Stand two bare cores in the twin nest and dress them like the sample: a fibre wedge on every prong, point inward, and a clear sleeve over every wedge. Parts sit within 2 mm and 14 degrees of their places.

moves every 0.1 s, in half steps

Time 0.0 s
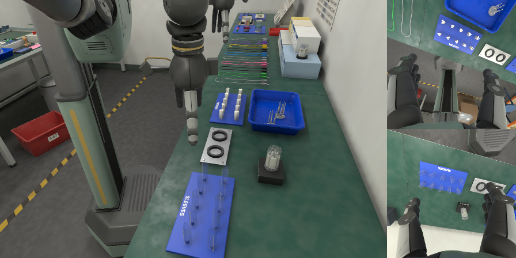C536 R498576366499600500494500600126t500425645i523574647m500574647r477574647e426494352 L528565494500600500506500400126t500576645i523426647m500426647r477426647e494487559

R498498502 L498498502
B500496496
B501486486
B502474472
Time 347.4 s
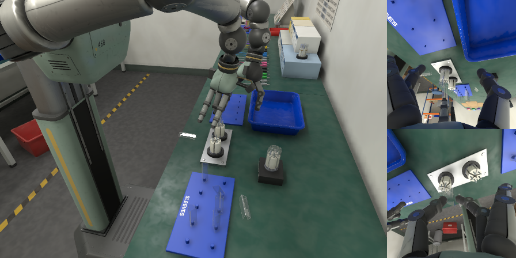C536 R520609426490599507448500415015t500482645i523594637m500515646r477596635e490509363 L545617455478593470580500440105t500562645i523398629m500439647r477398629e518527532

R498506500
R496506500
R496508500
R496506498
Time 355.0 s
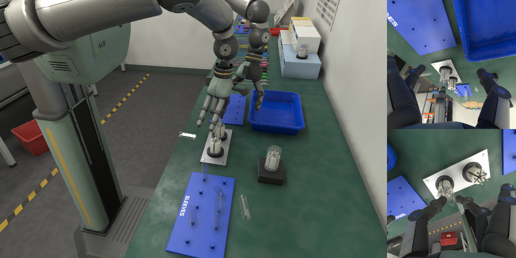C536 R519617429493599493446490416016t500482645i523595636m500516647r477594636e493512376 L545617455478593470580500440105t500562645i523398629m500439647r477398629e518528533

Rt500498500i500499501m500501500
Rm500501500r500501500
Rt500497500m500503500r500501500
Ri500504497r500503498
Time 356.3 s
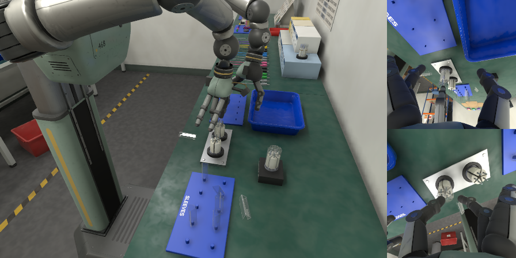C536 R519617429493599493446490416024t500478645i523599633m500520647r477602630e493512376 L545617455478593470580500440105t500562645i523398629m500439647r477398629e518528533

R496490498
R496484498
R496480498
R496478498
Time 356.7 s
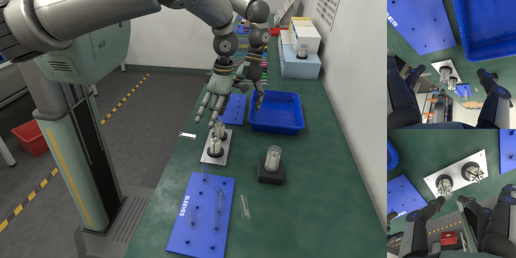C536 R519613429493600493446490416024t500478645i523599633m500520647r477603629e492510375 L545617455478593470580500440105t500562645i523398629m500439647r477398629e518528533

R496480498
R496488496
R498494498
R498498498
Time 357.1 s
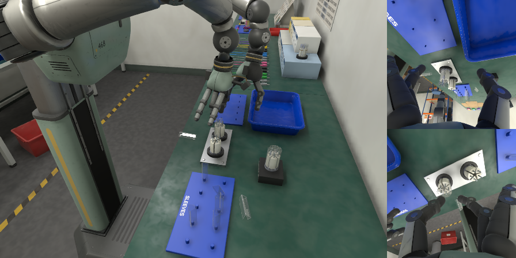C536 R519611429493600493446490416024t500478645i523599633m500520647r477603629e491508374 L545617455478593470580500440105t500562645i523398629m500439647r477398629e518528533

hold
hold
R498498488t500496500m500504500
R497498472502500498500t500493500m500507500
R496500448504502496500t500493500m500507500
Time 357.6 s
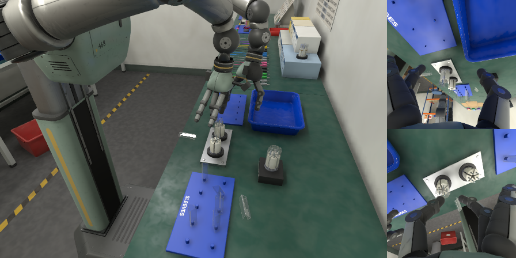C536 R519611426494600493446491416029t500476645i523599633m500523647r477603629e491508372 L545617455478593470580500440105t500562645i523398629m500439647r477398629e518528533

R493502424506504496500
R491504410508504494500
R487506404508504492500
R487502406508504492500e459496407
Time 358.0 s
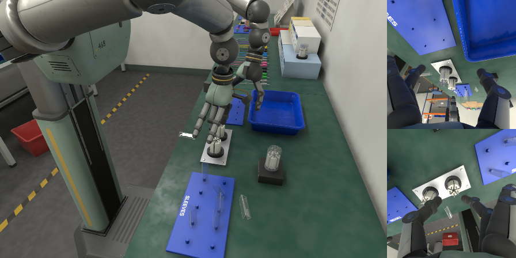C536 R518612410497600498444497418038t500471645i523599633m500527647r477603629e485508351 L545617455478593470580500440105t500562645i523398629m500439647r477398629e518528533

R489500406508504494500
R491504404508506494500
R491508404508506494500
R491506406508504492500
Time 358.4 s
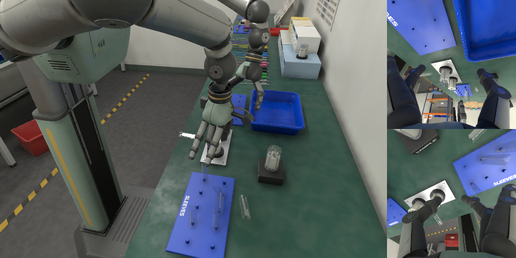C536 R516614388503600504440506420039t500471645i523599633m500528647r477603629e473509332 L545617455478593470580500440105t500562645i523398629m500439647r477398629e518527533

R487504404508504492500
R487502406508504492500e428510433
R489502412508504494500
R492504430506504496500
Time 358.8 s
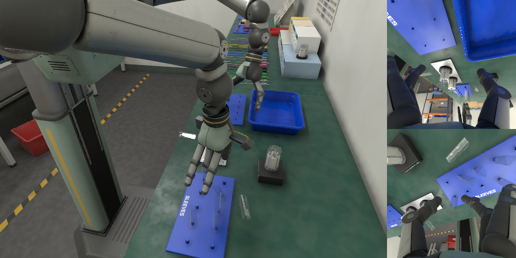C536 R514615368509599511439514422039t500471645i523599633m500528647r477603629e457511316 L545617455478593470580500440105t500562645i523398629m500439647r477398629e518528533

R492508446504504498500
R495508466502502498500
R495504480
R496502490500500498500
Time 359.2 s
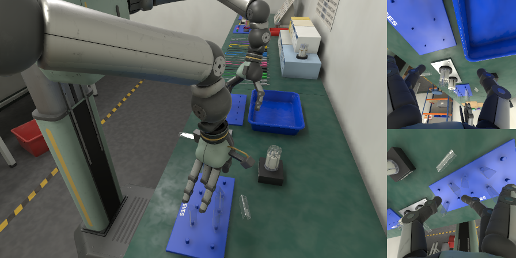C536 R513617359511599513437517424039t500471645i523599633m500528647r477603629e451513311 L545617455478593470580500440105t500562645i523398629m500439647r477398629e518528533

R498498498
hold
hold
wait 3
R498498504
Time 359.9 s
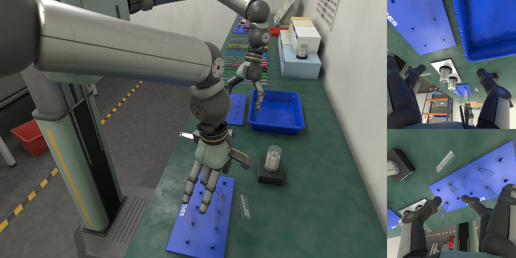C536 R513616358511599513438517424039t500471645i523599633m500528647r477603629e450514310 L545617455478593470580500440105t500562645i523398629m500439647r477398629e518528533

hold
hold
hold
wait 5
R500504502492500506500
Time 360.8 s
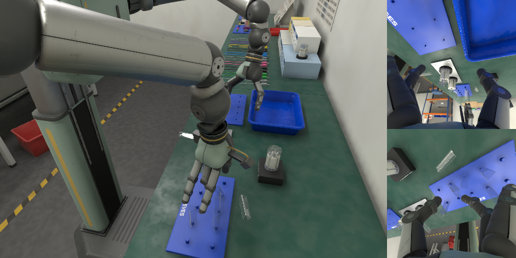C536 R513616359511599513438517424039t500471645i523599633m500528647r477603629e450514311 L545617455478593470580500440105t500562645i523398629m500439647r477398629e518528533

R500508502486500512500
R500508506483500515500
R498508506483500515500
R500508504483500515500
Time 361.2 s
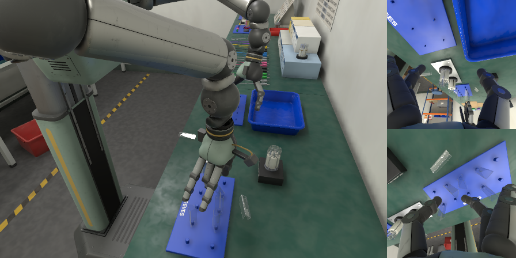C536 R513619359501600501437502423039t500471645i523599633m500528647r477603629e461512318 L545617455478593470580500440105t500562645i523398629m500439647r477398629e518528532

R502510502483500515500e558490554
R502510504483500515500
R502508504482500513500
R498512502488500508500
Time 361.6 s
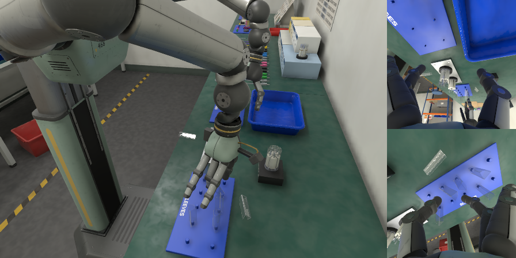C536 R514621360491599488437485424039t500471645i523599633m500528647r477603629e472510329 L545617455478593470580500440105t500562645i523398629m500439647r477398629e518528533

R498514500494500502500
R496516498498500500500
R496516500
R496516502
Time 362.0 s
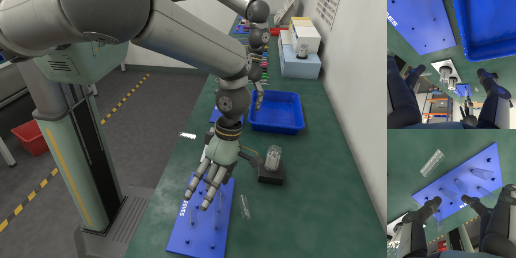C536 R514625359489598486437482424039t500471645i523599633m500528647r477603629e474512331 L545617455478593470580500440105t500562645i523398629m500439647r477398629e518528533

R498516500
R500512500
R500508502
R500504506
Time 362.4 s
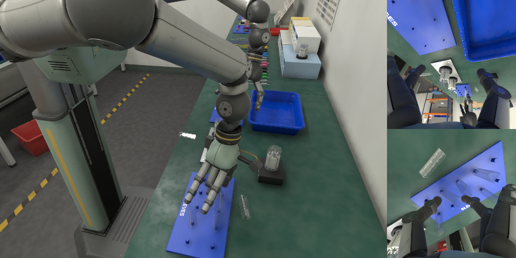C536 R514628360489598486438482424039t500471645i523599633m500528647r477603629e475514331 L545617455478593470580500440105t500562645i523398629m500439647r477398629e518528533

R502502508
R504500506
R504498504
R502498506
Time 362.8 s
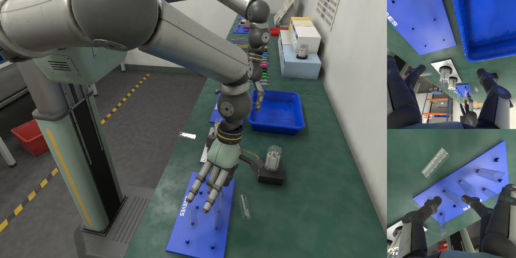C536 R515628361489598486437482424039t500471645i523599633m500528647r477603629e476515333 L545617455478593470580500440105t500562645i523398629m500439647r477398629e518528533

R502496506
R502496506
R504496506
R504496508
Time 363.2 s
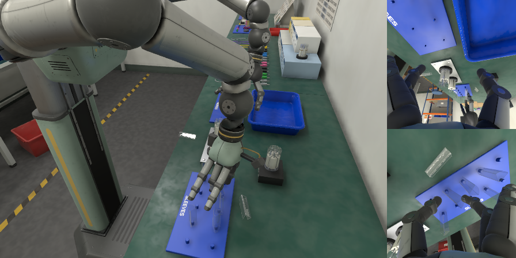C536 R516628362489598486438482424039t500471645i523599633m500528647r477603629e477515334 L545617455478593470580500440105t500562645i523398629m500439647r477398629e518528533

R502496508
R502496508
R502498508
R502498506
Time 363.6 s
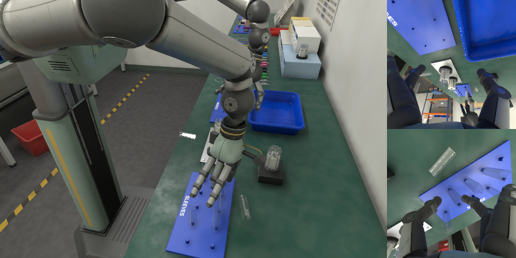C536 R517627364489598486438482424039t500471645i523599633m500528647r477603629e478515335 L545617455478593470580500440105t500562645i523398629m500439647r477398629e518528533

R502498506
R504496506
R504498506
hold
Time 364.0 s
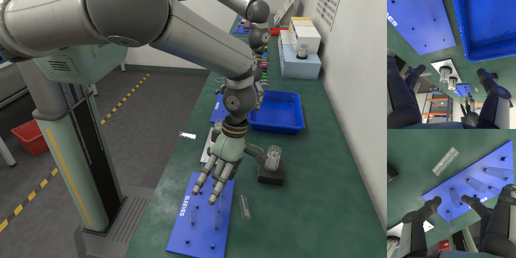C536 R519627365489598486438482424039t500471645i523599633m500528647r477603629e479515337 L545617455478593470580500440105t500562645i523398629m500439647r477398629e518528533

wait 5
R498498500
hold
hold
R496496498502506498500
